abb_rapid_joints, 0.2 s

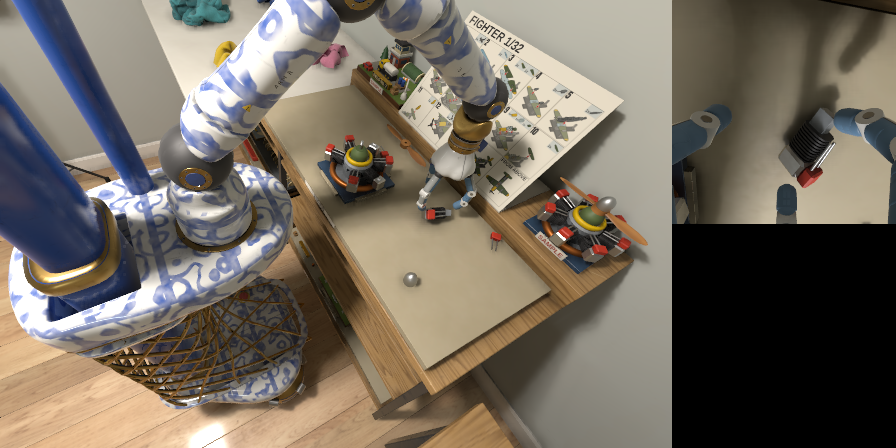R joints 18 35 3 94 -4 51 99, 539 -134 909, 0 -2 -100, -36 -93 2, 86, tips 0 -53 147, 42 27 146, -42 27 147. Torso joints 518. Base. Camera 36 -443 1451, 36 49 -80, 88 -47 10
MoveAbsJ [17.5,34.6,3.4,94.3,-4.2,51.0,99.0], vmax, fine, tool0;
g_MoveTo 86.0;
Set_thumb [0.0,-52.8,146.6];
Set_index [42.1,26.9,146.5];
Set_middle [-42.2,27.3,146.8];
Set_torso [518.3];
Set_base [0.0,0.0,0.0];

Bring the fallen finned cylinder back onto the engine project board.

MoveAbsJ [17.3,29.4,5.2,96.8,-4.2,53.6,101.7], vmax, fine, tool0;
g_MoveTo 91.1;
Set_thumb [0.0,-54.0,146.6];
Set_index [45.4,27.6,147.2];
Set_middle [-46.2,27.3,146.9];
Set_base [-0.1,0.0,0.0];
